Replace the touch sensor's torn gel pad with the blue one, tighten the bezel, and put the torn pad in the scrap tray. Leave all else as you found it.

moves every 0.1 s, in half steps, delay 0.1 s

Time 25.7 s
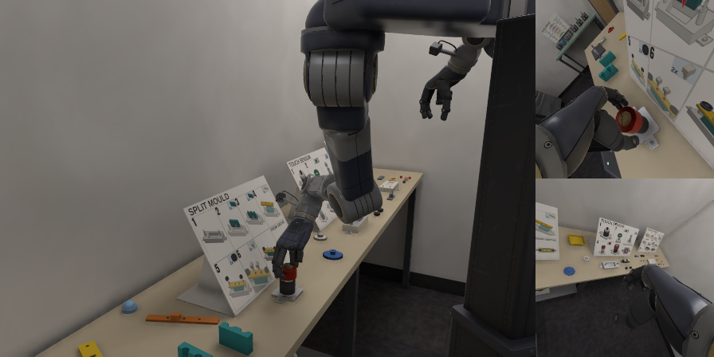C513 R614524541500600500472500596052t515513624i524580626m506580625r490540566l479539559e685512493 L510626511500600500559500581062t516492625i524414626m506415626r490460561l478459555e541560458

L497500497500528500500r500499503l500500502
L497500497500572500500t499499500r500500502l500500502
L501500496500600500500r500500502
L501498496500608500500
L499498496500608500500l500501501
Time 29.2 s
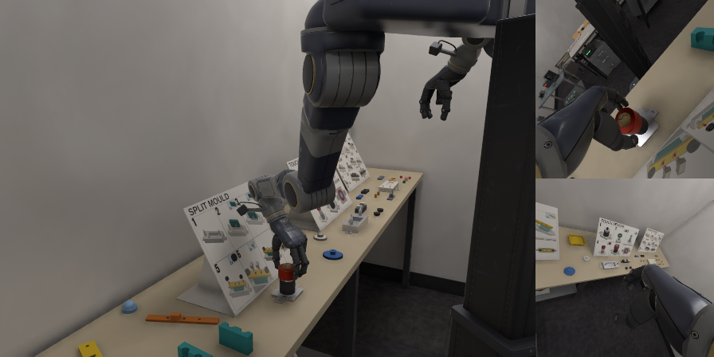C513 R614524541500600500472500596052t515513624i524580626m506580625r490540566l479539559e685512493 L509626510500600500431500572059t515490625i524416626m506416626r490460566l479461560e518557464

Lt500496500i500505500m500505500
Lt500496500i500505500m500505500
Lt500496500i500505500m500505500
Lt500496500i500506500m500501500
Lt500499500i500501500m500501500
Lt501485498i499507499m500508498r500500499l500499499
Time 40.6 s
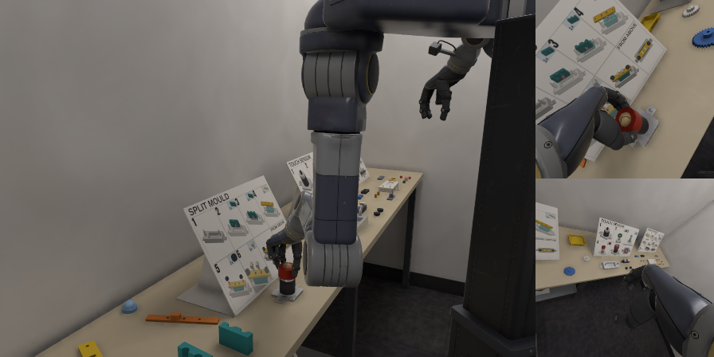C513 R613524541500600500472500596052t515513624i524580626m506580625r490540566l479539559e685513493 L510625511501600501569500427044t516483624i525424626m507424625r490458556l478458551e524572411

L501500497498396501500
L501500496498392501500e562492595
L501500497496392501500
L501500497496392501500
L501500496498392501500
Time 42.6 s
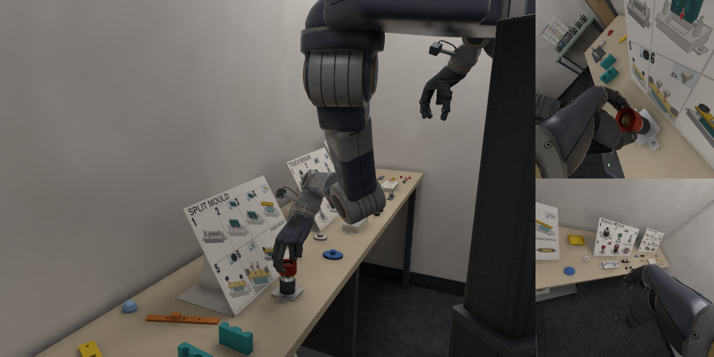C513 R614524541500600500472500596052t515513624i524580626m506580625r490540566l479539559e685512493 L510622511500600500563500577044t516483624i524424625m506424625r490457556l478458551e543560456

L499478496500526500500
L497464491500512500500
L494456477500496500500
L480468445500486500500
L469490415500482500500
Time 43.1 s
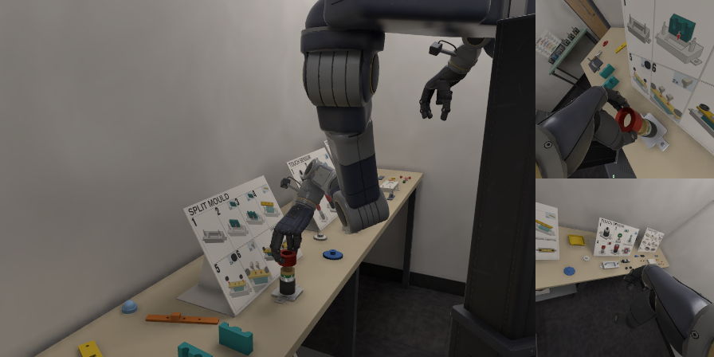C513 R614524541500600500472500596052t515513624i524580626m506580625r490540566l479539559e685512493 L509614507500600500569500572044t516483624i524424625m506424625r490457556l478458551e543563451

L465520404500482500500e486530431
L466546406500482500500
L469564415500482500500
L473574427500486500500
L482576451499490498500
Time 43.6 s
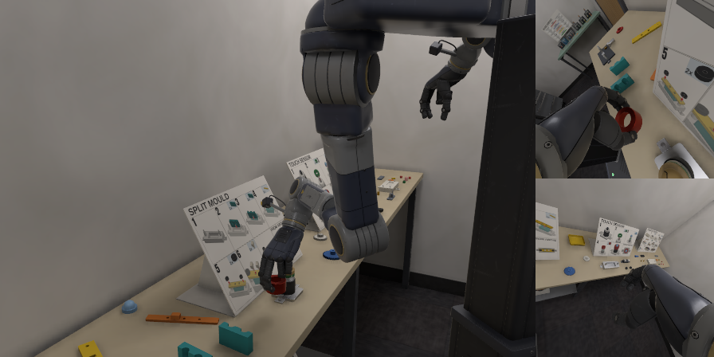C513 R614524540500600500472500596052t515513624i524580626m506580625r490540566l479539559e685512493 L500624483500600501556500583044t516483624i524424625m506424625r490457556l478458551e538570433

L490570474t502460487
L496550489
L498530494
L499516498
L499510498
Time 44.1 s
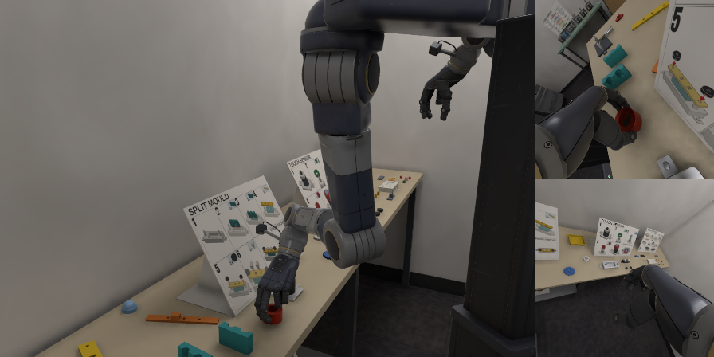C513 R614524541500600500472500596052t515513624i524580626m506580625r490540566l479539559e685512493 L499639478500600500553500585044t515483624i524425625m506424625r490457556l478458551e536571429

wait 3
L499502498t502469492i498516497m500516496
L499502498500500500500t500489499i499505500m500506499
Lt500501500i500499500m500499500
Lt500502500i500498500m500498500
L499502498500500500500t500502500i500497500m500497500
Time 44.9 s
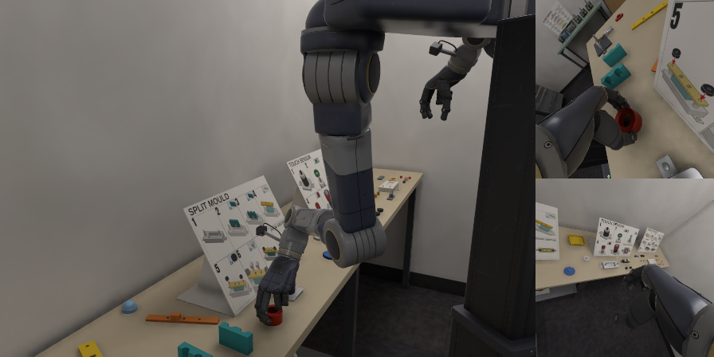C513 R614524541500600500472500596052t515513624i524580626m506580625r490540566l479539559e685513493 L499639478500600500553500585047t515485625i524423626m506423626r490457556l478458551e536571429

Lt500503500i500496500m500496500
Lt500508500i500492500m500492500r500502503l500502503
Lt500505500i500495500m500495500r500503504l500501503
Lt500502500i499498500m500498500r500502507l501502506
Lt500499500l501501504
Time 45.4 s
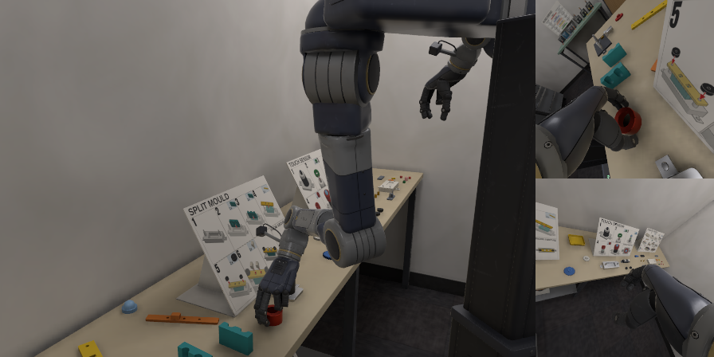C513 R614524541500600500472500596052t515513624i524580626m506580625r490540566l479539559e685512493 L499640478500600500553500585061t515492625i524416626m506415626r490460560l478459554e536571429

R494500496 L499496498r500500504l500500503
R478516491 L499474498t500499500l500500502
R458534485500498500500 L497450497r500500502
R435552479502496499500 L487430492
R418566474502494499500 L471422485l501500501
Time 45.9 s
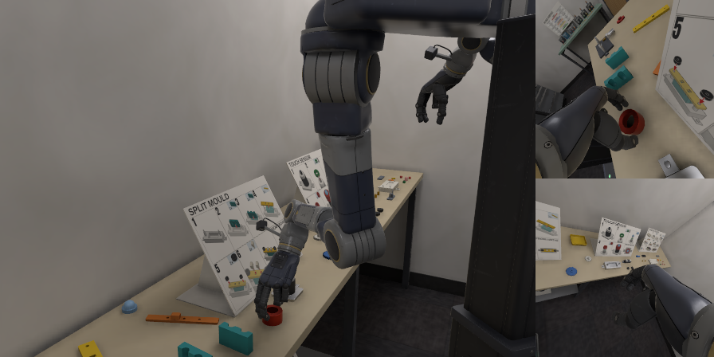C513 R609528539500600500471500596052t515513624i524580626m506580625r490540566l479539559e683514494 L498634478500600500553500585060t515491625i523416626m506416626r490460565l478460558e535571428

R411572473500494500500e456524537 L440440471
R411572473500492500500e452524537 L412466457
R411572473500492500500e445530537 L400484453l500501501
R411572471500492500500e441532536 L398492454500502500500
R413574472500490500500e437532531 L396496459501516502500
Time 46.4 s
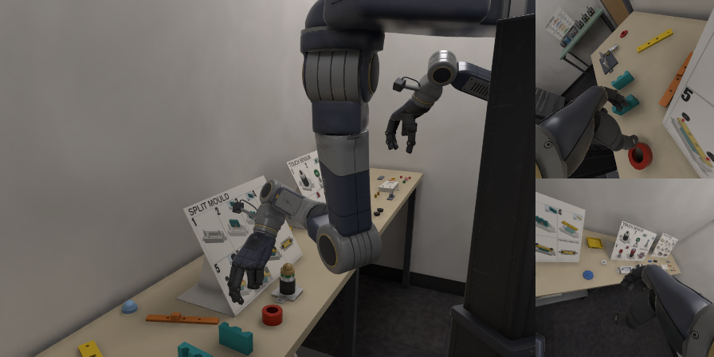C513 R586547533500600500465500594052t515513624i524580626m506580625r490540566l479539559e670522504 L481621470501600500553500585060t515491625i523416626m506416626r490460566l479461559e532572424

R414574474501490502500e437532525 L394498466501534502500
R414572474501490502500 L394500471501550502500
R413572472503490501500 L391502476501564502500
R413574472502490499500 L390504485501576502500
R416572473500490500500e427528509 L393506492501580502500
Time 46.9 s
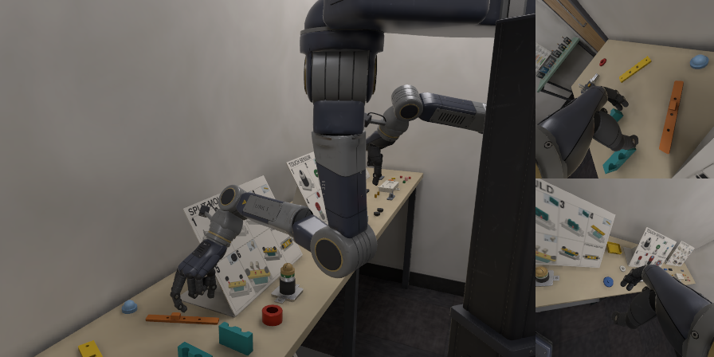C513 R560570525500600500456500590052t515513624i524580626m506580625r490540566l479539559e647533511 L449621461501600500584499555060t515491625i523416626m506416626r490460566l478461560e530573422

R423566475501492502500e434524505 L404508505501576502500
R430560478501494502500e438524499 L414508516501572504500
R433558480501494502500e439522497 L421510529503570503500
R429562479501494502500e434520494 L423514545503570503500
R423566477500494500500e428520490 L424516560501570504500
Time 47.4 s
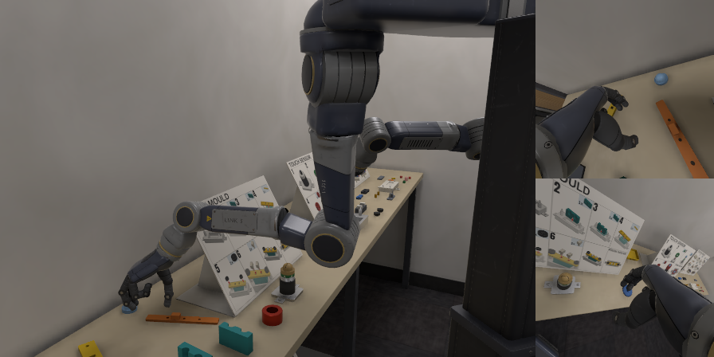C513 R539588519500600500449500586052t515513624i524580626m506580625r490540566l479539559e628539511 L425624465502600500599498489060t515491625i523416626m506416626r490460566l478461560e522570439

R418570474500494500500e422520484 L427518569501566504500
R416570473501494502500e418518479 L436516570503558503500
R418570474e416514473 L453510558503542503500
R425564476e419512470 L470506541501524504500
R442548481e435508473 L489500523501510502500
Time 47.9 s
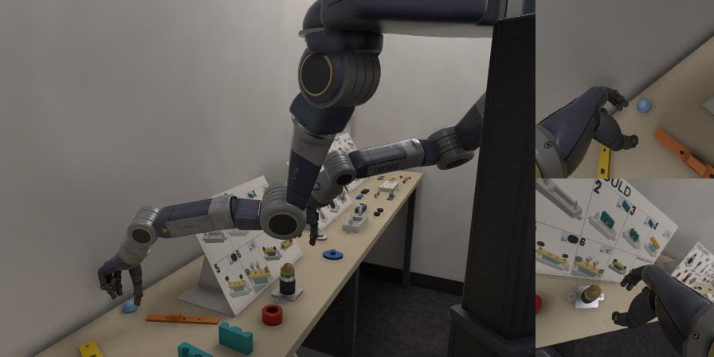C513 R517608512501600500445501584052t515513624i524580626m506580625r490540566l479539559e606543505 L408629481501600500582499442060t515491625i523416626m506416626r490460566l478461560e501562450

R464532488e456504478 L499496509
R483514495
hold
hold
hold
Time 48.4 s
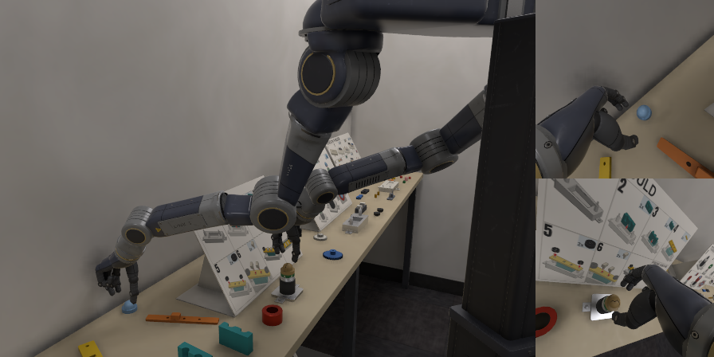C513 R509614510500600500446500584052t515513624i524580626m506580625r490540566l479539559e600543502 L407629483500600500580500440060t515491625i523416626m506416626r490460566l478461560e500561450

hold
hold
R504498501 L506496498
R506498500
hold
hold
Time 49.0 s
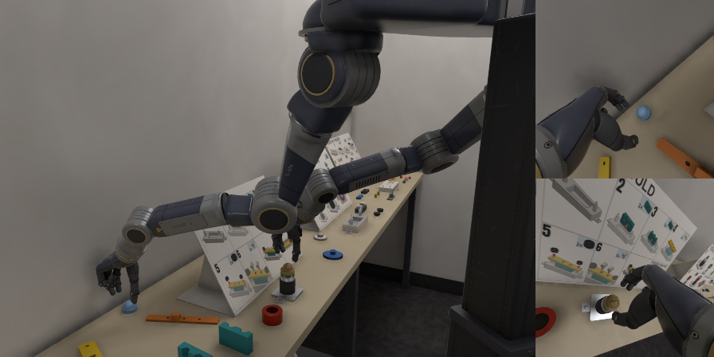C513 R510614510500600500446500584052t515513624i524580626m506580625r490540566l479539559e600544502 L407628483500600500580500440060t515491625i523416626m506416626r490460566l478461560e501561450

R502498499
hold
Lt500501500i500498500m500502499
Lt500506501i498492501m499516493
Lt500514500i494484500m499531478
Lt500518499i494482498m500534461
Lt500515498i494488497m501523462
